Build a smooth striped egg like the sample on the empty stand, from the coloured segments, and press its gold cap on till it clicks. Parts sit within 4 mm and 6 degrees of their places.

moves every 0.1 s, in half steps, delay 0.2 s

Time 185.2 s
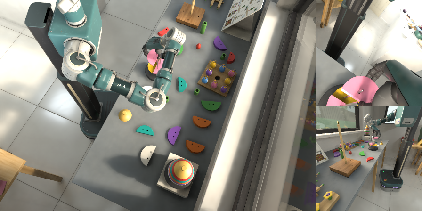C568 R505775433500600502407499538048t515516624i524578625m507578625r489543556l478542551e504737351

hold
R497500503t500506500i500497500m500497500
Rt499500500i501500500m501500500
Rt499499500i500501500m501501500
Rt499499500i500502500m500502500
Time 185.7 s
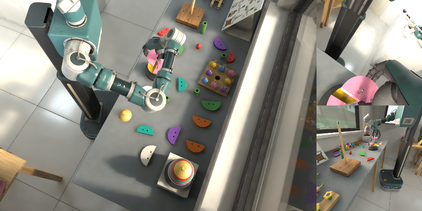C568 R505775433500600502407499538048t516515624i524579625m506578625r489543556l478542551e504737351

Rt500498500i499503500m500502500
Rt500498500i500503500m500503500
Rt500493500i500507500m500507500r500498504l500499503
Ri500505500r500499504
Rr500498507l501498506
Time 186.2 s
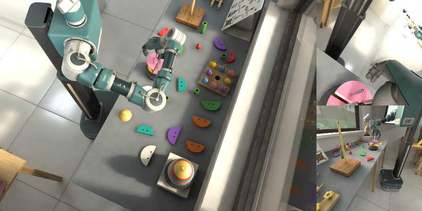C568 R505775433500600502407499538055t515512625i524582625m507582625r489543556l478542551e504737351

Rr500500504
Rm499500500r500500504l500500503
Rr500500502l500500502
Rr500500502l500500502
hold
Rr500500501
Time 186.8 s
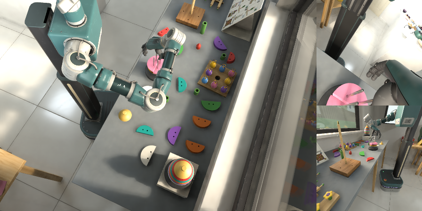C568 R505775433500600502407499538066t515506625i524587625m506587625r490541564l478539558e504737351

Rr500499501
hold
R496500502499500498500t500505500i500495500m500494500r500499501
R491500504498500495500t500510500m500490500
R485498507493502490500i500495500m500495500
R481498511491502484500t500504500i500495500m500495500
R477500513491502480500t500498500i500499500m501500500
R477504513489502476500t500503500i500498500m500497500r500500499
